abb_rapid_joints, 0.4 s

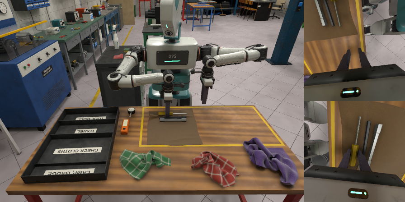R joints 78 21 -85 117 -100 95 5, 335 -37 835, 0 0 -100, 100 -1 0, 31. L joints 107 56 -101 140 -81 85 -8, 290 194 900, 0 0 -100, -100 2 0, 32. Torso joints 305. Base. Camera 1299 -106 1535, -85 -2 -53, -1 100 -2
T_ROB_R: MoveAbsJ [77.7,21.5,-85.1,116.9,-99.8,95.4,5.3], vmax, fine, tool0;
T_ROB_R: g_MoveTo 30.8;
T_ROB_L: MoveAbsJ [107.0,56.0,-100.8,139.9,-81.2,85.1,-8.4], vmax, fine, tool0;
T_ROB_L: g_MoveTo 32.1;
Set_torso [305.4];
Set_base [0.0,0.0,0.0];

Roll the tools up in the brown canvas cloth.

T_ROB_R: MoveAbsJ [80.2,21.6,-82.4,118.0,-96.0,97.8,6.2], vmax, fine, tool0;
T_ROB_L: MoveAbsJ [106.9,55.3,-100.7,139.8,-81.2,85.0,-7.9], vmax, fine, tool0;
